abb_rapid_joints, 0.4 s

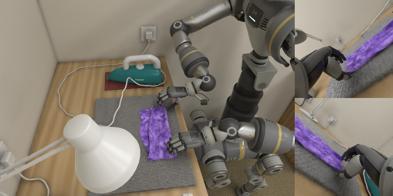R joints 70 4 -111 102 -2 -99 111, 481 115 945, 50 1 -87, 87 0 50, 40, tips 13 13 104, 18 65 105, 3 65 105, -11 66 102, -23 67 91. L joints -18 45 2 121 6 -32 40, 481 332 945, 50 0 -86, -86 0 -50, 39, tips 13 -13 104, 18 -65 105, 3 -65 105, -11 -66 102, -23 -68 92. Torso joints 308. Camera 642 781 1633, -9 -72 -69, -99 12 1
T_ROB_R: MoveAbsJ [69.7,3.5,-110.8,102.2,-2.3,-98.7,110.7], vmax, fine, tool0;
T_ROB_R: g_MoveTo 39.7;
T_ROB_R: Set_thumb [12.7,13.0,104.3];
T_ROB_R: Set_index [18.1,65.3,104.8];
T_ROB_R: Set_middle [3.2,65.3,105.3];
T_ROB_R: Set_ring [-10.5,65.9,102.0];
T_ROB_R: Set_little [-23.0,67.3,91.4];
T_ROB_L: MoveAbsJ [-17.5,44.9,1.9,120.7,6.1,-32.0,39.9], vmax, fine, tool0;
T_ROB_L: g_MoveTo 39.2;
T_ROB_L: Set_thumb [13.0,-13.4,104.5];
T_ROB_L: Set_index [17.7,-65.2,105.3];
T_ROB_L: Set_middle [3.1,-65.3,105.3];
T_ROB_L: Set_ring [-10.7,-65.7,102.1];
T_ROB_L: Set_little [-23.2,-67.8,91.9];
Set_torso [307.7];

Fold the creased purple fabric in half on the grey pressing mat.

T_ROB_R: MoveAbsJ [70.3,3.6,-109.6,104.7,-1.6,-100.8,109.5], vmax, fine, tool0;
T_ROB_R: Set_thumb [12.7,12.7,104.1];
T_ROB_R: Set_index [18.1,66.1,105.0];
T_ROB_R: Set_middle [3.4,65.6,105.1];
T_ROB_R: Set_ring [-11.0,66.0,101.7];
T_ROB_R: Set_little [-23.6,67.0,92.0];
T_ROB_L: MoveAbsJ [-19.2,46.1,3.8,123.5,7.2,-33.7,40.3], vmax, fine, tool0;
T_ROB_L: g_MoveTo 39.4;
T_ROB_L: Set_thumb [12.9,-12.9,104.4];
T_ROB_L: Set_index [17.6,-65.1,105.3];
T_ROB_L: Set_middle [3.1,-65.1,104.7];
T_ROB_L: Set_ring [-11.0,-64.8,102.2];
T_ROB_L: Set_little [-23.2,-67.9,91.8];
